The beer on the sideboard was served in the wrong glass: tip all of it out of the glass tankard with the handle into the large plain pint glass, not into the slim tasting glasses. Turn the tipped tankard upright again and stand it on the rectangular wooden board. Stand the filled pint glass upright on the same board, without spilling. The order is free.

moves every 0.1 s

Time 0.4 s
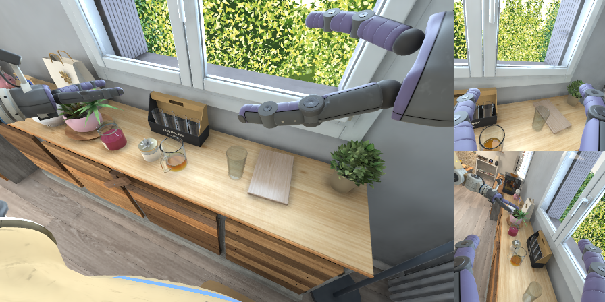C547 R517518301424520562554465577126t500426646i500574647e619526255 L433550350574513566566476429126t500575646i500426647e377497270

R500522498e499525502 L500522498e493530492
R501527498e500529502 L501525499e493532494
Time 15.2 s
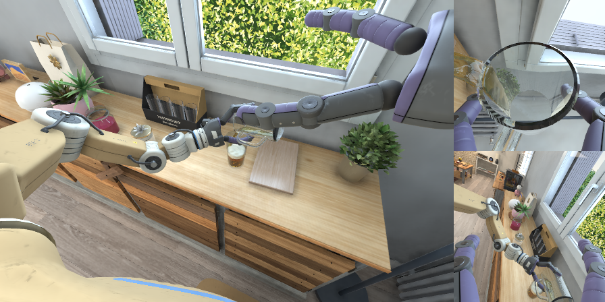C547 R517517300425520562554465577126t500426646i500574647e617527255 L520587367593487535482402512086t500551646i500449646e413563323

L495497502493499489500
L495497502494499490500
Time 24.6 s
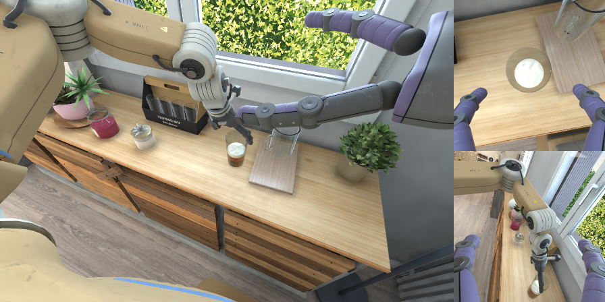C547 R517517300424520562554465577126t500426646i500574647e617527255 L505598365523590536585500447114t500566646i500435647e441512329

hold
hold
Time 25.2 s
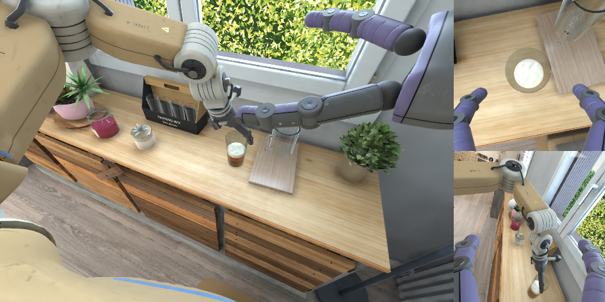C547 R517517300424520562554465577126t500426646i500574647e617527255 L505599365522591536585500447114t500566646i500435647e441512329

hold
L500503500t500495501i500504500
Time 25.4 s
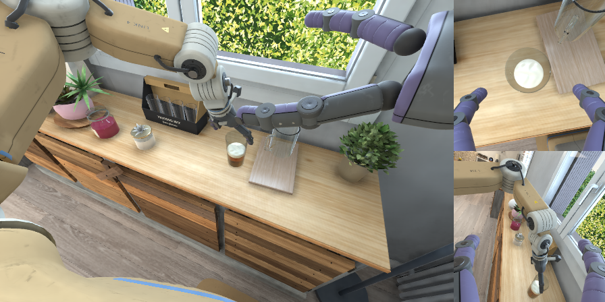C547 R517517300424520562554465577126t500426646i500574647e617527255 L505599365522591536585500447113t500565646i500435647e441512329

L501509503
L504518506t500495500i500504500
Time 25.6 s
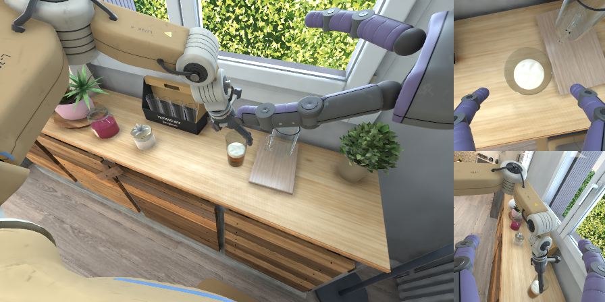C547 R517517300425520562554465577126t500426646i500574647e617527255 L506601366522591536585500447106t500561647i500439647e442514329

L506524509t500497500i500504501
L506527510t500489501i500517502
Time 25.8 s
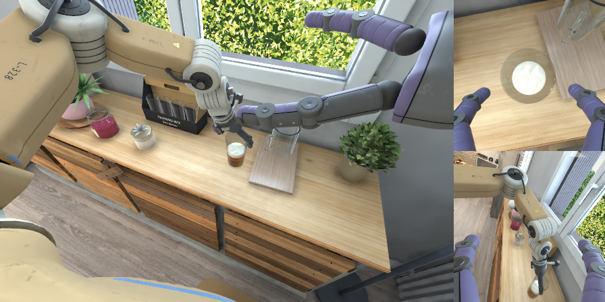C547 R517517300425520562554465577126t500426646i500574647e617527255 L507607368522591536585500447102t500559646i500440647e444517330

L506526510t500500501i500505501
L505521507t500492501i500517500
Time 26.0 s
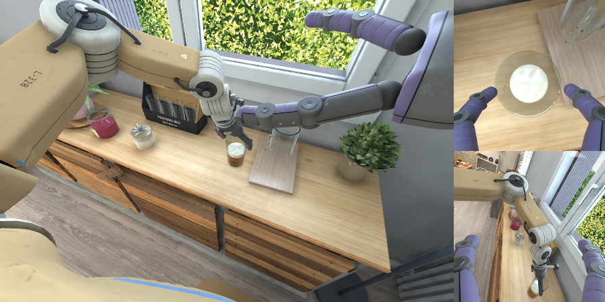C547 R517517300425520562554465577126t500426646i500574647e617527255 L508613370522591536585500447091t500556647i500449648e446522330

L503516505t500506499i500492498
L502511503
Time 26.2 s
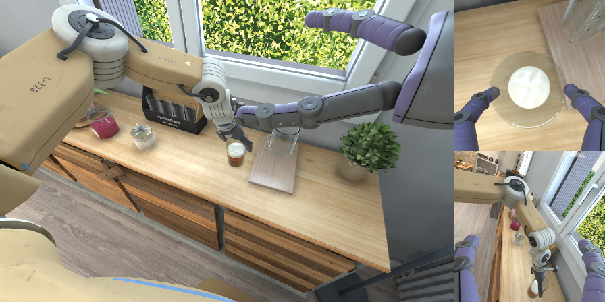C547 R517517300425520562554465577126t500426646i500574647e617527255 L509616372522591536585500447089t500556647i500450648e448524331

L502507502
Lt500502499
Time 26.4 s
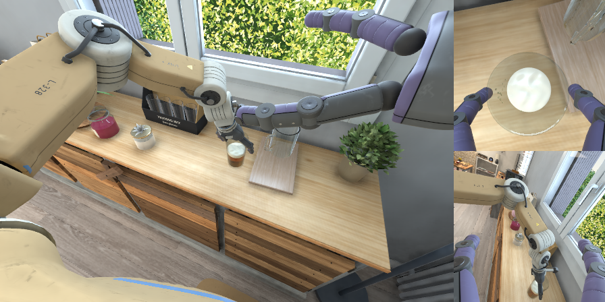C547 R517517300425520562554465577126t500426646i500574647e617527255 L510618372522591536585500447101t500560646i500442647e449526331

hold
L499498499
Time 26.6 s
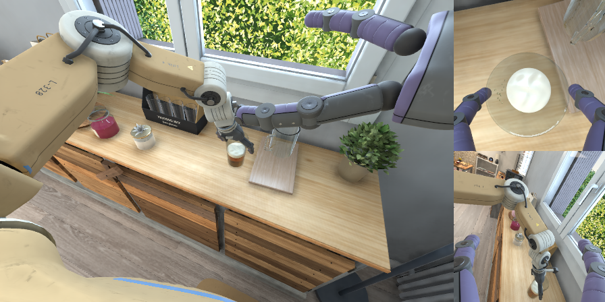C547 R517517300424520562554465577126t500426646i500574647e617527255 L510618372522591536585500447102t500560646i500441647e449526331

hold
hold
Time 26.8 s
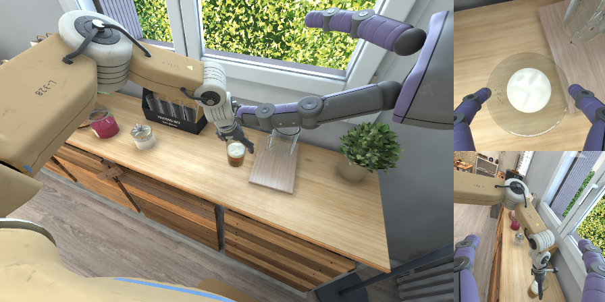C547 R517517300424520562554465577126t500426646i500574647e617527255 L510618372522591536585500447102t500560646i500441646e449526331

hold
Lt500485500i500512500
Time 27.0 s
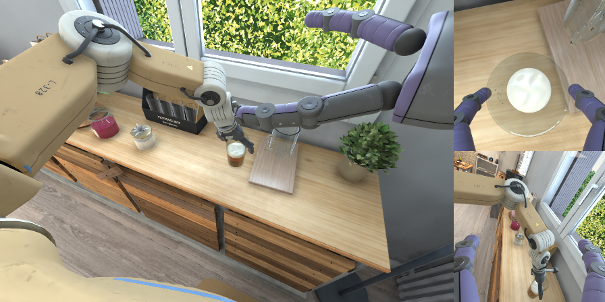C547 R517517300424520562554465577126t500426646i500574647e617527255 L510618372522591536585500447102t500560646i500441646e449526331

hold
Li500512500
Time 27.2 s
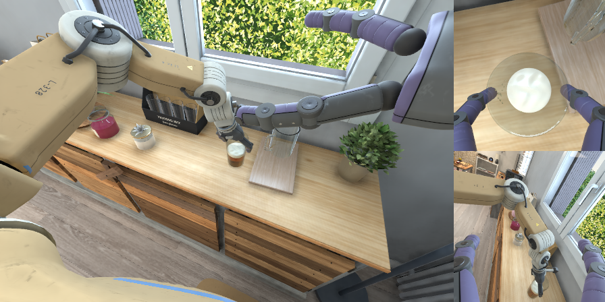C547 R517517300424520562554465577126t500426646i500574647e617527255 L509618372522591536585500447080t500547646i500451647e449526331

Li500512500
Li500512500
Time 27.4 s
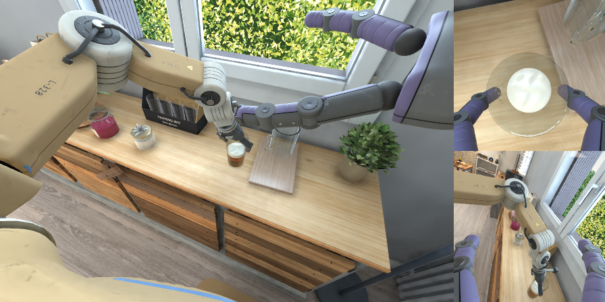C547 R517517300424520562554465577126t500426646i500574647e617527255 L509618372522591536585500447073t500545646i500455647e449526331

Lt500498500i500507500
Lt500506500i500501500
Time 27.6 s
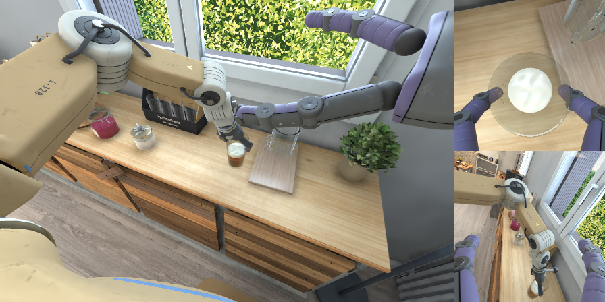C547 R517517300424520562554465577126t500426646i500574647e617527255 L509618372522591536585500447072t500546646i500457647e449526331

Lt500499500i500509499
Lt500491500i500519498
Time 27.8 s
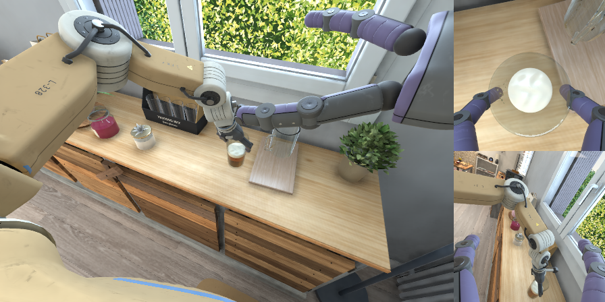C547 R517517300424520562554465577126t500426646i500574647e617527255 L509618372522591536585500447073t500547646i500458646e449526331

Lt500485499i500527495
Li500524496
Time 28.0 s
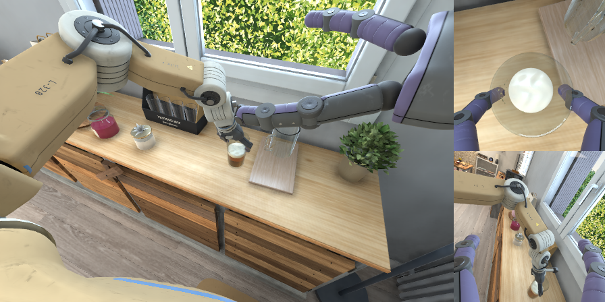C547 R517517300424520562554465577126t500426646i500574647e617527255 L509618372522591536585500447070t500546646i500460646e449526331

Lt500482498i500528494
L500496498
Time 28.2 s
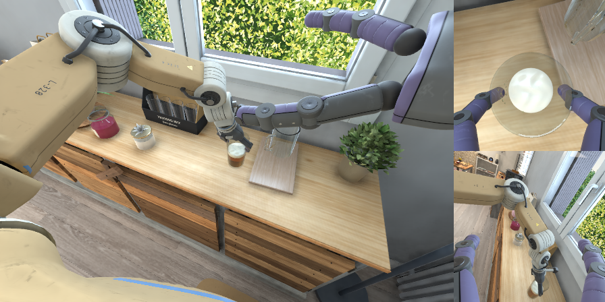C547 R517517300424520562554465577126t500426646i500574647e617527255 L509618372522591536585500447069t500545646i500460646e449526331

L500491498
L500482495500501500500
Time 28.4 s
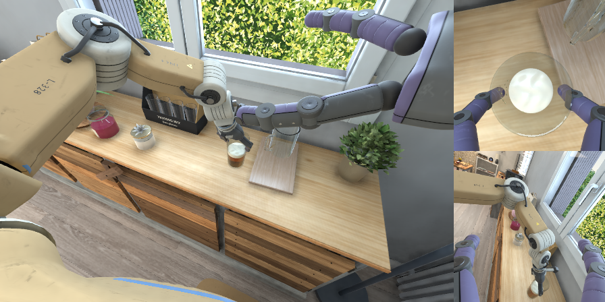C547 R517517300424520562554466577126t500426646i500574647e617527255 L509616372522591536585500447069t500546646i500460646e449526331

L501473490500502500500
L511473484500506500500
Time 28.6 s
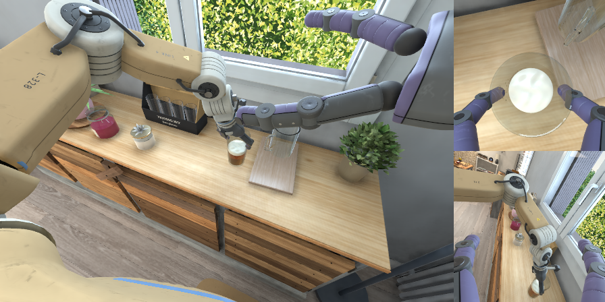C547 R517517300424520562554465577126t500426646i500574647e617527255 L510611370523591535583500445069t500545646i500460646e447522330

L527482480500511500500
L540491478500515500500
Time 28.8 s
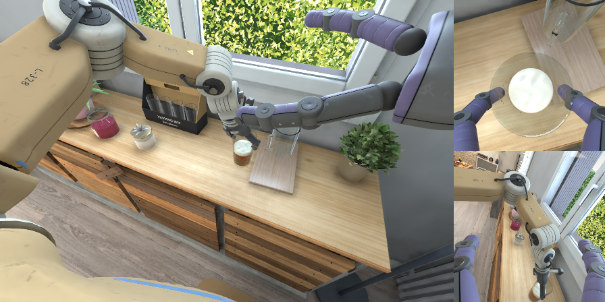C547 R517517300424520562554465577126t500426646i500574647e617527255 L517608366526591533578500437069t500545646i500460646e450520330

L545495477500516500500
L543496478500516500500
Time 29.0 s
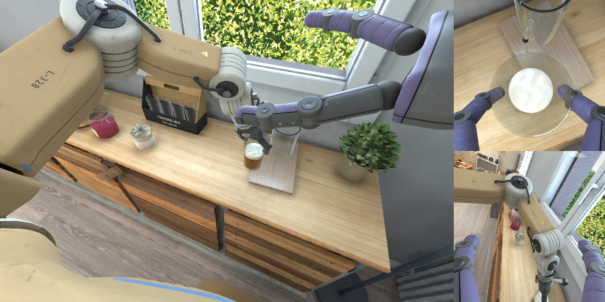C547 R517517300424520562554466577126t500426646i500574647e617527255 L526608361530591530570501429069t500546646i500460646e456520328

L542496478500516499500
L537495481500514499500
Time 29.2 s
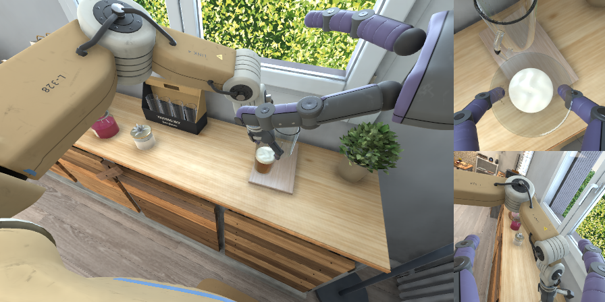C547 R517517300424520562554465577126t500426646i500574647e616527255 L535608357533591526562500421069t500546646i500460646e462521327

L529495485500511499500
L520496489500508500500
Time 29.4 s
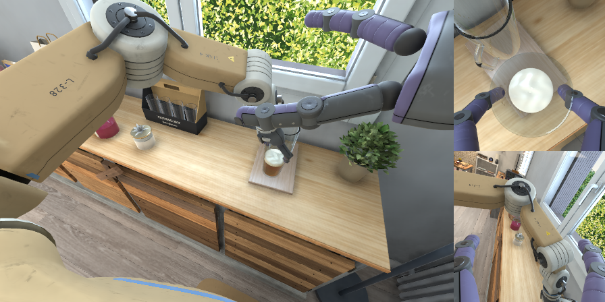C547 R517517300425520562554465577126t500426646i500574647e616527255 L541607354535591523556500417069t500546646i500460646e466521325

L511497493500505500500
L505497496
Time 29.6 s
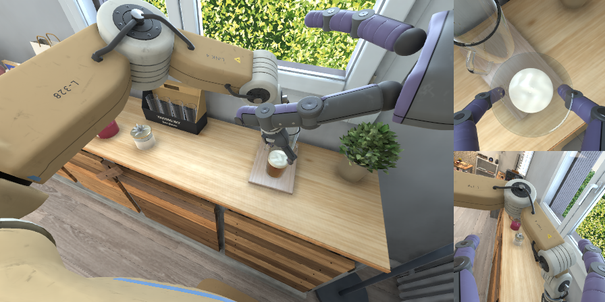C547 R517517300424520562554465577126t500426646i500574647e616527255 L543607353535591522553500415069t500546646i500460646e469522324

L501497498500501499500
hold
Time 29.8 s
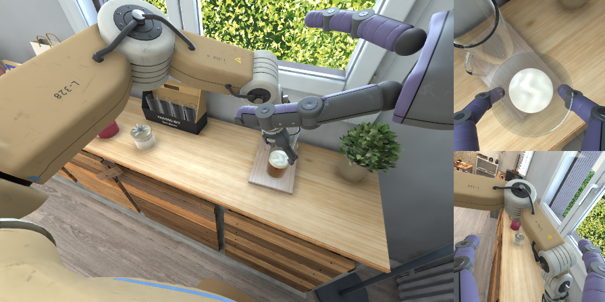C547 R517517300424520562554465577126t500426646i500574647e616527255 L543607353536591522553500415069t500546646i500460646e469522324

hold
hold
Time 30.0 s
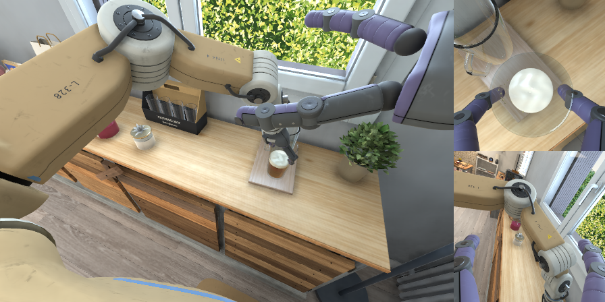C547 R517517300424520562554465577126t500426646i500574647e616527255 L543607353536591522553500415069t500546646i500460646e469522324

hold
hold
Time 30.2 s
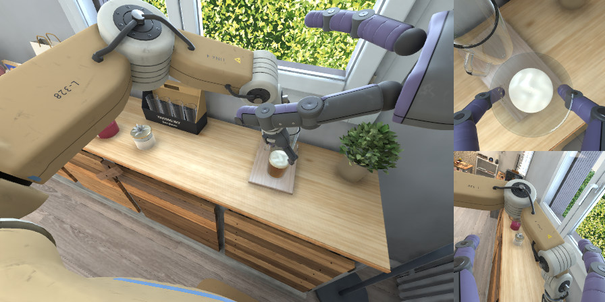C547 R517517300424520562554465577126t500426646i500574647e616527255 L543607353536591522553500415069t500546646i500460646e469522324

L497497499
hold
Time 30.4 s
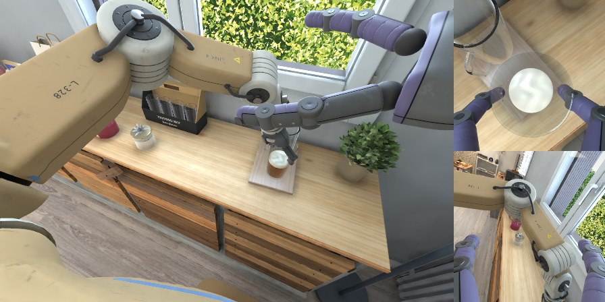C547 R517517300424520562554465577126t500426646i500574647e616527255 L543607353536591522553500415069t500546646i500460646e468522324

hold
hold
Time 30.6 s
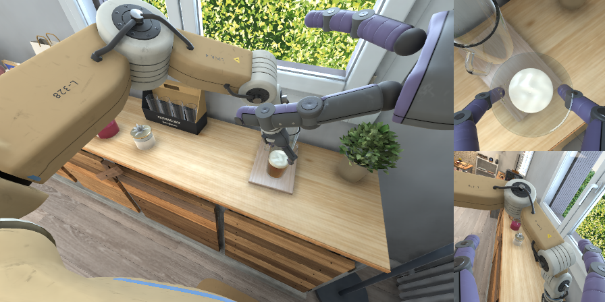C547 R517517300424520562554465577126t500426646i500574647e617527255 L543607353536591522553500415069t500546646i500460646e468522324

L499504499
L499511499
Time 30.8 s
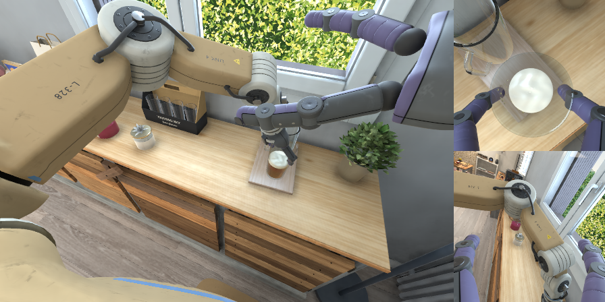C547 R517517300424520562554465577126t500426646i500574647e616527255 L543609353536591522553500415069t500546646i500460646e469522324

L498514499
L498511499
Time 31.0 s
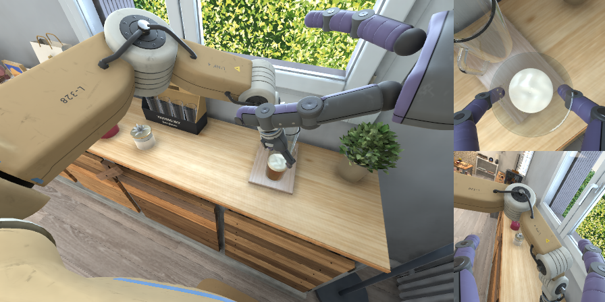C547 R517517300424520562554465577126t500426646i500574647e616527255 L543612353536591522553500415069t500546646i500460646e469524324

L499507499
L499503499
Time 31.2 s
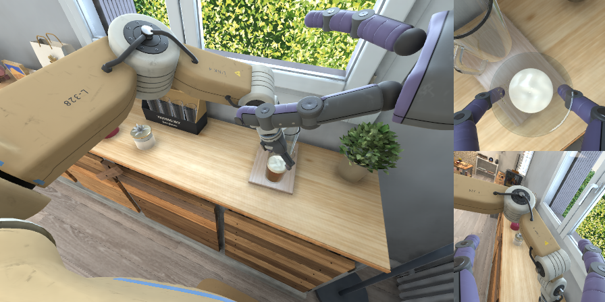C547 R517517300424520562554465577126t500426646i500574647e616527255 L543614353536591522553500415069t500546646i500460646e469526324

L498500499
hold
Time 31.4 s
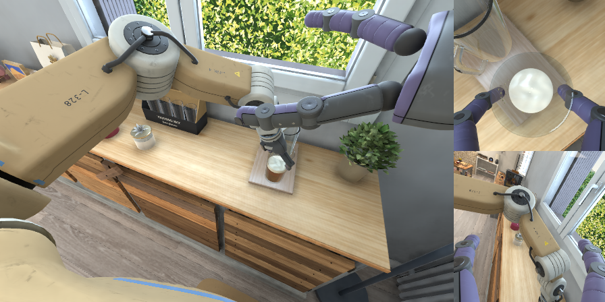C547 R517517300424520562554465577126t500426646i500574647e617527255 L543614353536591522553500415069t500546646i500460646e469526325

hold
hold
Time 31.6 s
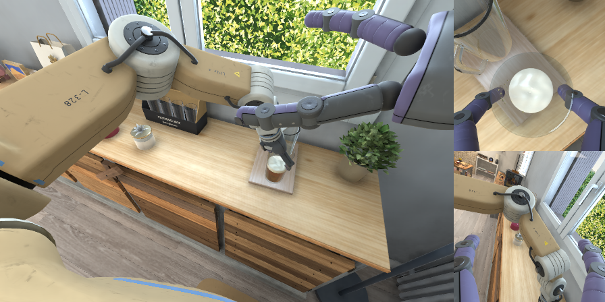C547 R517517300424520562554465577126t500426646i500574647e617527255 L543614353536591522553500415069t500546646i500460646e469526325

Lt500491499i500515498
L500498499t500501500i500500501
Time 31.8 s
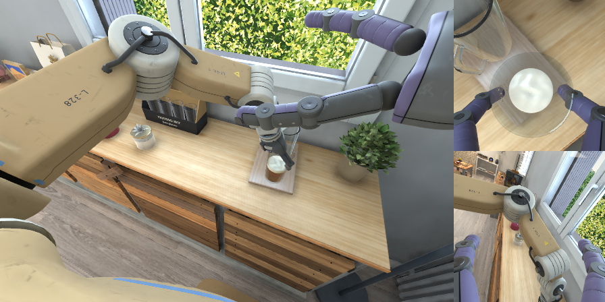C547 R517517300424520562554465577126t500426646i500574647e617527255 L543614353536591522553500415070t500546646i500460646e469526325

Lt500502500i500498500
Lt500504500i500496500
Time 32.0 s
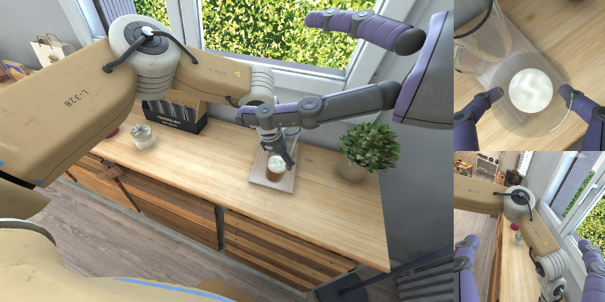C547 R517517300424520562554465577126t500426646i500574647e617527255 L543614353536591522553500415073t500547646i500457647e469526324

Lt500510500i500488499
Lt500515500i500480499
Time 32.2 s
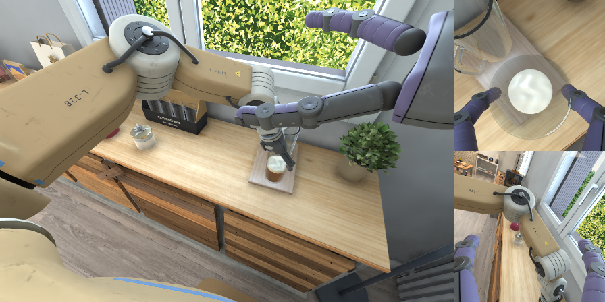C547 R517517300424520562554465577126t500426646i500574647e617527255 L543614353536591522553500415084t500553646i500452647e469526324

Lt500510500i500484500
L497496498i500492500
